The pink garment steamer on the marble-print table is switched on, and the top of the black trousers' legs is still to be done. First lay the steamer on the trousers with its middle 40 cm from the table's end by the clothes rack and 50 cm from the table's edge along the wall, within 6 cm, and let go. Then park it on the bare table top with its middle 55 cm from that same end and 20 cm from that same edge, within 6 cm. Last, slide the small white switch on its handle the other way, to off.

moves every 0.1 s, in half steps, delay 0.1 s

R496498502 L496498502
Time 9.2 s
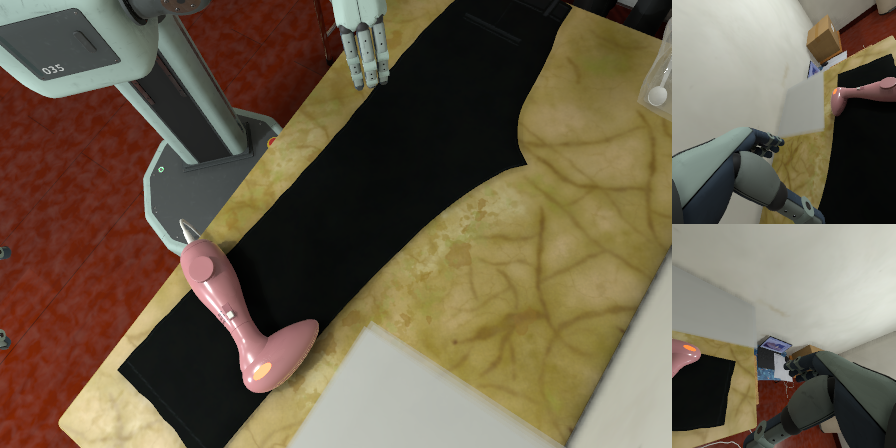C570 R401619275500600501518501402081t513490603i518589604m503590605r489590602e349580349 L496624347500600500483500599080t513510603i518411604m503411605r489410602e433567390

L490506494497504499500t500497501i500503501m500504500r500504500
L481518481497510499500t500493501i500507501m500507500r500507500e501506477
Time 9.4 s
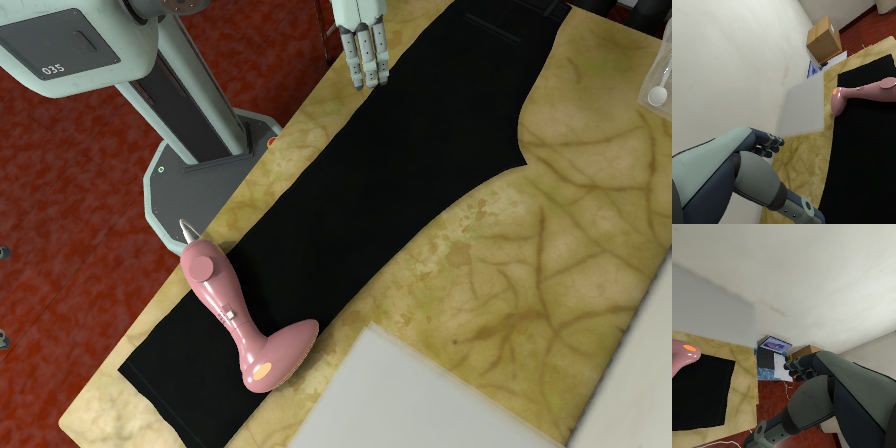C570 R401619275500600501518501402081t513490603i518589604m503590605r489590602e349580349 L496624347500600500483500599080t513510603i518411604m503411605r489410602e433567390

L467536463495520498500t500490501i500510501m500510500r500510500e502508465
L453552445493530499500t500494502i500503501m500503500r500505500e505510461
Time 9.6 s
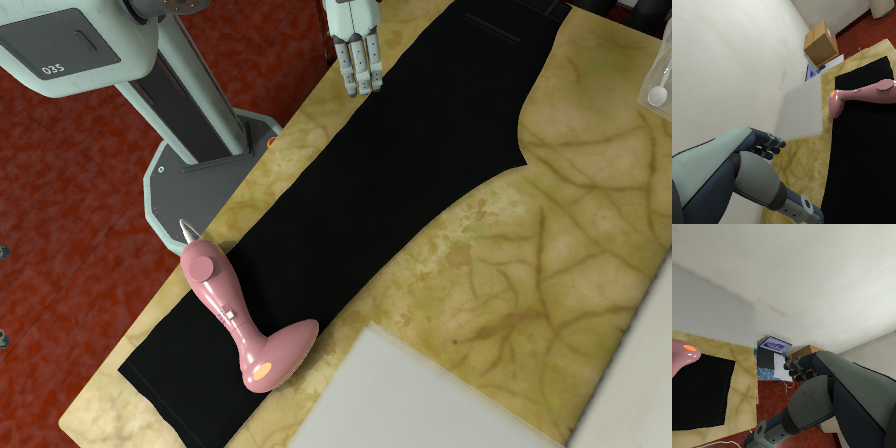C570 R401619275500600501518501402081t513490603i518589604m503590605r489590602e349581349 L493628343500600498491502600073t513504605i518418606m503417605r489417602e433567386

L445560438488534499500t500482501i500509501m500506500r500504500e509512461
L441564436488536499500t500499500i500502500m500502500
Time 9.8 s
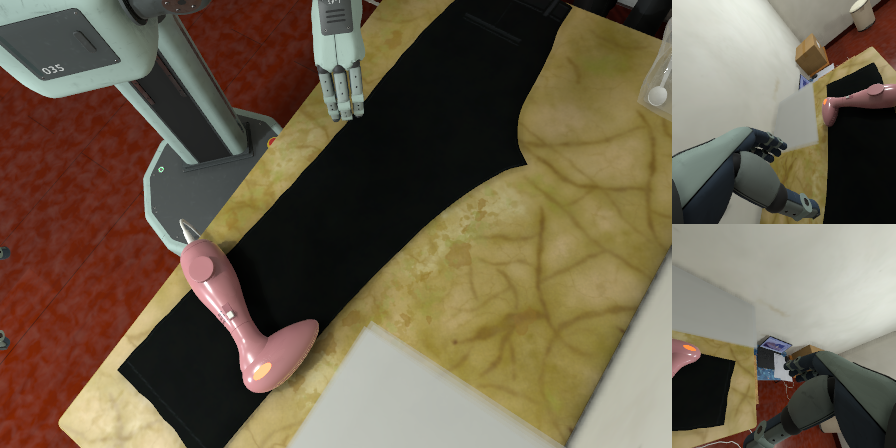C570 R401619275500600501518501402081t513490603i518589604m503590605r489590602e349581349 L487634336499600494503506600066t513499606i518420607m503419605r490419602e434569382

L443564435489536501500t500494500i500502500m500503500
L443564435489536501500t501483498i500508500m500507500
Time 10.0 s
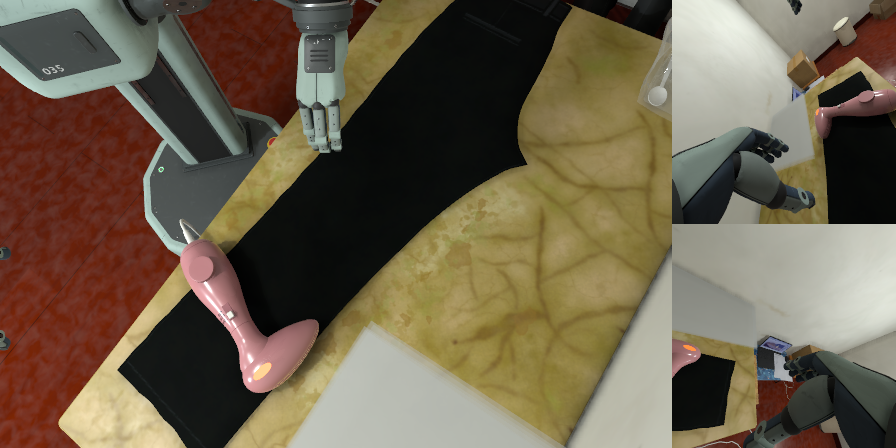C570 R401619275500600501518501402081t513490603i518589604m503590605r489590602e349581349 L481641329498600490516510598061t513496606i518423606m503421605r490421602e435570378

L442564433489536501500t500504499i500499499m499500500
L442564433490536503500t500497500i500502500m500502500
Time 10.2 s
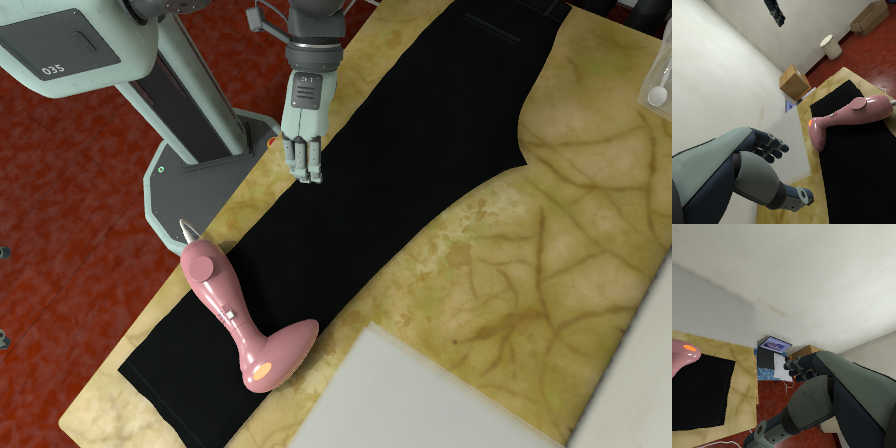C570 R401619275500600501518501402081t513490603i518589604m503590605r489590602e349581349 L475648322496599487528514595047t513486605i518427606m503425605r490421602e438573373

R496500502 L442564433489536506500t499514499i500494499m500496500e545530461
L443566435489534506500e554530469
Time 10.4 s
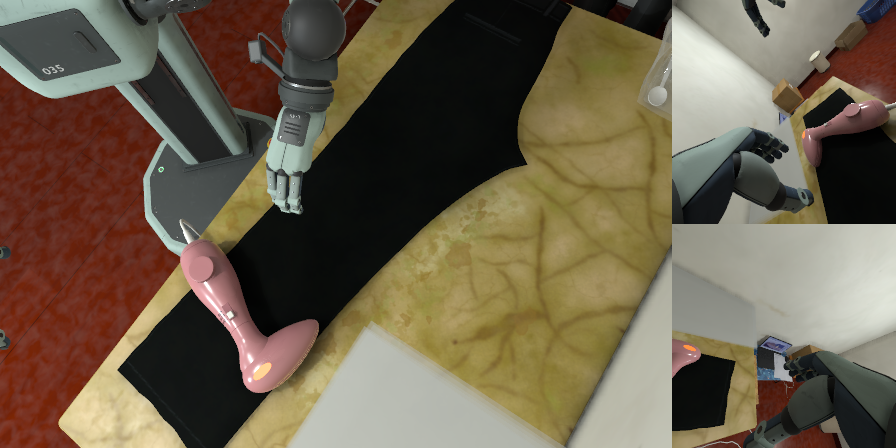C570 R401619275500600501518501402081t513490603i518589604m503590605r489590602e349580349 L469655314492598484540517590055t513492605i518425606m503424605r490421602e442576369

L445564434489536506500t500508499e552540461
L446564436491536505500e552548457
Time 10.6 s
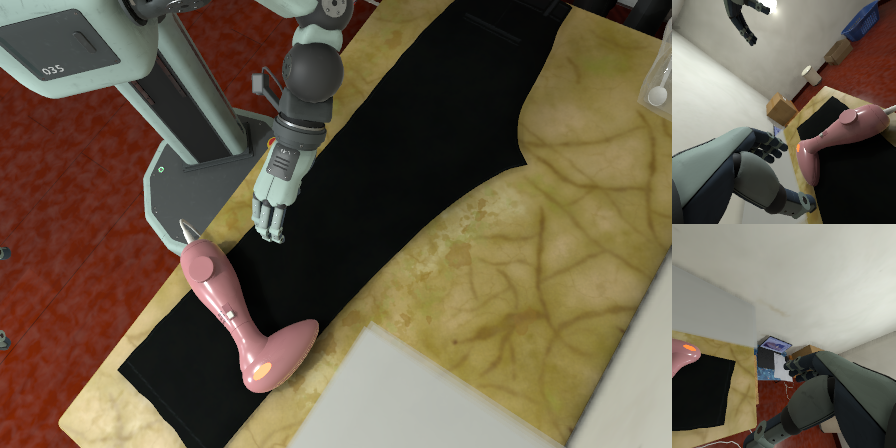C570 R401619275500600501518501402081t513490603i518589604m503590605r489590602e349580349 L463662307488598482551522583064t512499605i518422606m503421605r490421602e448580365

L445564434491536505500e551556455
L443562435489534506500
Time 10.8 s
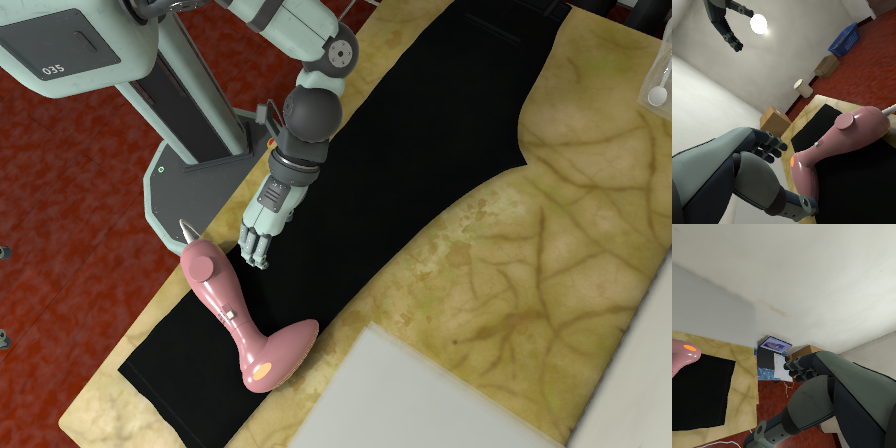C570 R401619275500600501518501402081t513490603i518589604m503590605r489590602e349580349 L459667302485597481559524577065t512500604i518422606m503421605r490421602e450582363

L443564435490534507500
L446562436493534508500
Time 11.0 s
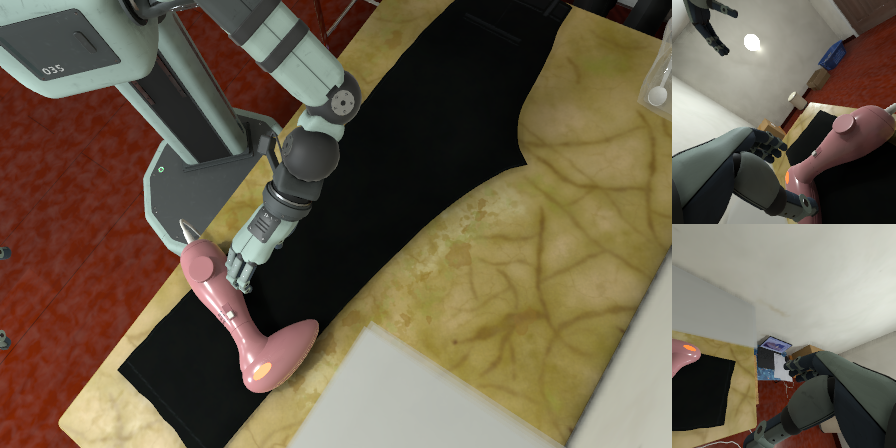C570 R401619275500600501518501402081t513490603i518589604m503590605r489590602e349580349 L451676293479596480569529566066t513500604i518422606m503421605r490421602e456593354

L455552445494528505500
L463540460496522505500
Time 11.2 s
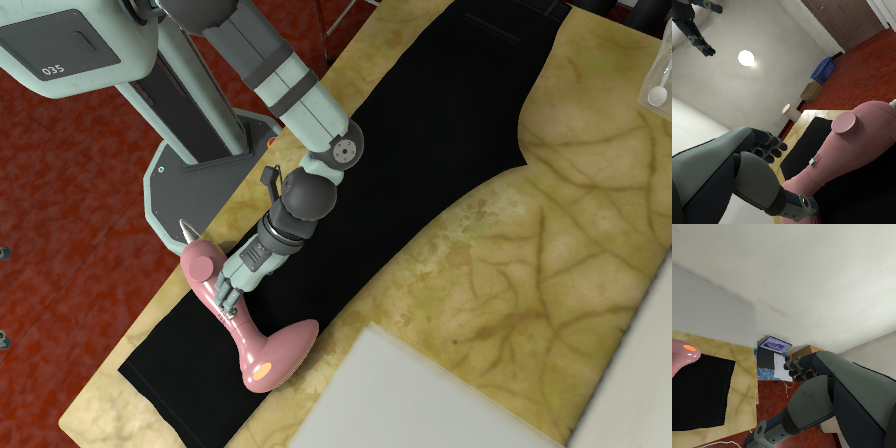C570 R401620275500600501518501402081t513490603i518589604m503590605r489590602e349580349 L446682286474595481575532557066t513500604i518422606m503421605r490421602e459602348

L477522478497514504500
Le512520496
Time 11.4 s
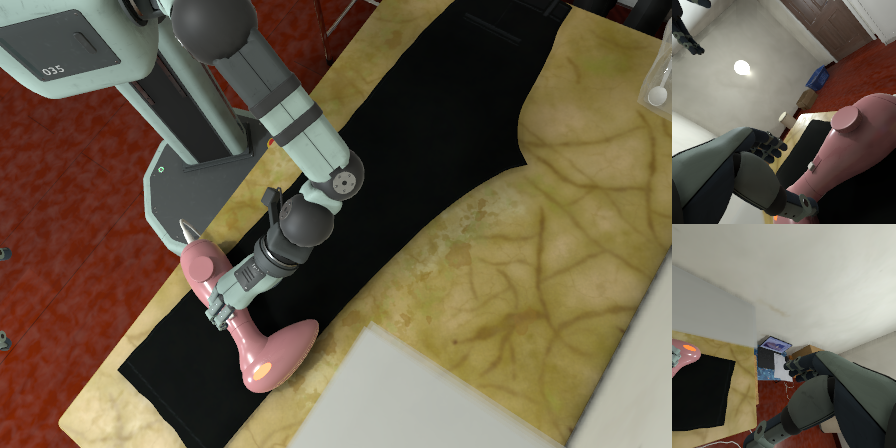C570 R401620275500600501518501402081t513490603i518589604m503590605r489590602e349580349 L444685284472594482578534552066t513500604i518422606m503421605r490421602e460607346

L496498502
hold
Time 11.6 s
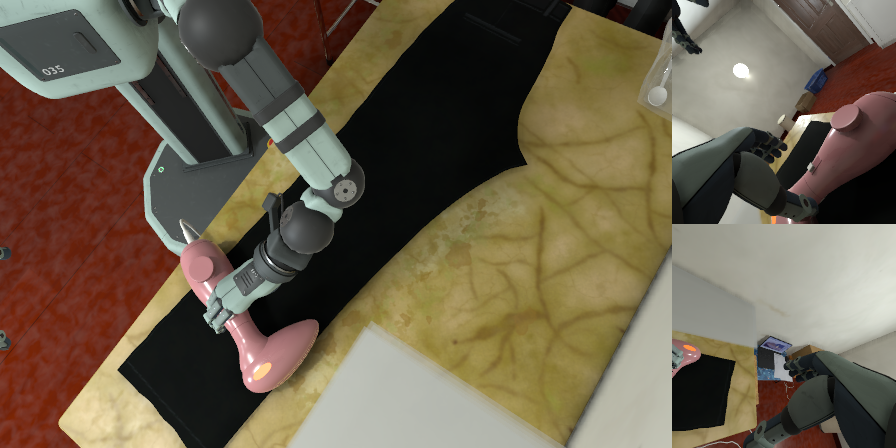C570 R401620275500600501518501402081t513490603i518589604m503590605r489590602e349580349 L444685283471594482578534552066t513500604i518422606m503421605r490421602e460607346

hold
hold
